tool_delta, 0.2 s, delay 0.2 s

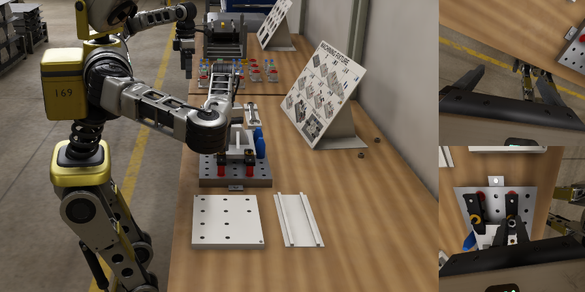R 15 592 1318, 0 100 0, -97 0 -24, 16. L -111 508 1791, 0 100 0, 21 0 -98, 110. Base. Camera 690, 1 41 91, 100 -2 0

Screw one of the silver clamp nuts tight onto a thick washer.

R500500500500500502515 L500500500 B500500500
